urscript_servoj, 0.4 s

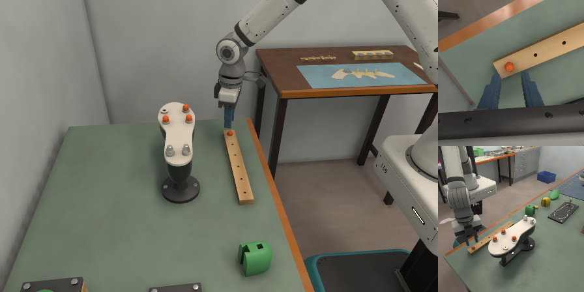R joints 30 40 99 0 41 -12, 544 -276 852, 0 0 -100, 30 95 0, 30. Torso joints 480. Camera 665 557 1404, -9 -79 -61, -100 9 2
servoj([0.5160, 0.7010, 1.7292, -0.0075, 0.7126, -0.2046])
rq_move(186)
set_torso([0.480])

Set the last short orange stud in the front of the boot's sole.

servoj([0.5198, 0.7268, 1.7449, -0.0215, 0.6693, -0.3796])
